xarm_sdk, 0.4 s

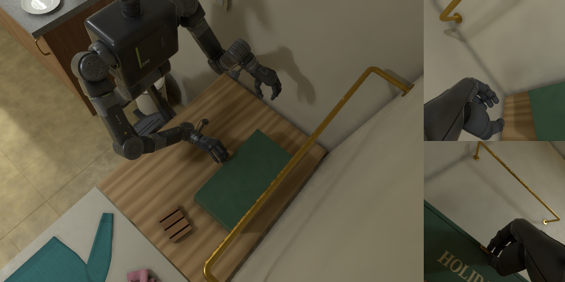R 489 -11 869, 91 -1 -41, 41 8 91, 3, tips 15 34 124, 21 53 125, 4 52 125, -12 50 121, -28 49 109. L 479 227 1094, 34 0 -94, -88 -34 -32, 30, tips 15 -24 124, 21 -69 126, 4 -69 125, -13 -70 122, -27 -71 110. Base. Camera 692 -449 2052, -23 35 -91, 75 66 7
right.set_servo_cartesian([488.8, -11.0, 869.1, 114.2, 4.2, 91.5])
right.set_gripper_position(31)
right.move_thumb(14.7, 33.9, 124.0)
right.move_index(21.5, 52.8, 125.3)
right.move_middle(3.9, 51.9, 125.1)
right.move_ring(-11.8, 49.9, 121.4)
right.move_little(-28.1, 49.4, 109.4)
left.set_servo_cartesian([479.1, 226.8, 1094.2, -161.4, -6.9, -71.1])
left.set_gripper_position(264)
left.move_thumb(14.5, -24.5, 124.1)
left.move_index(20.8, -69.4, 125.5)
left.move_middle(4.0, -69.3, 125.0)
left.move_ring(-12.7, -69.6, 121.8)
left.move_little(-27.3, -71.4, 109.5)
base.move(0.0, 0.0, 0.0)

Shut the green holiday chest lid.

right.set_servo_cartesian([480.2, -11.9, 866.6, 114.3, 4.2, 91.4])
right.set_gripper_position(0)
right.move_thumb(14.8, 34.4, 124.0)
right.move_index(21.4, 53.0, 125.4)
right.move_middle(3.9, 52.1, 125.2)
right.move_ring(-11.8, 50.0, 121.3)
right.move_little(-28.0, 49.4, 109.4)
left.set_servo_cartesian([479.6, 227.1, 1094.0, -161.4, -6.9, -71.1])
left.set_gripper_position(267)
left.move_thumb(14.7, -24.2, 124.2)
left.move_index(20.8, -69.5, 125.5)
left.move_ring(-12.6, -69.7, 121.8)
left.move_little(-27.3, -71.6, 109.5)
base.move(0.1, 0.0, 0.0)
